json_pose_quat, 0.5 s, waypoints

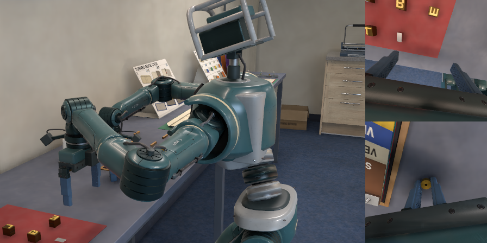R 420 58 10, 0 0 -100, -58 81 0, 20. L 311 388 115, 0 0 -100, -2 -100 0, 109. Base. Camera -267 1193 557, 35 -90 -26, -93 -36 0
{"right": {"position": [0.420, 0.058, 0.010], "rotation": [0.002, 0.306, -0.952, 0.001], "gripper": 0.020}, "left": {"position": [0.311, 0.388, 0.115], "rotation": [0.001, -1.000, 0.011, -0.002], "gripper": 0.109}, "base": [0.000, 0.000, 0.000]}

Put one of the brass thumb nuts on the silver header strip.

{"right": {"position": [0.443, 0.035, 0.068], "rotation": [0.006, 0.339, -0.941, 0.001], "gripper": 0.009}}
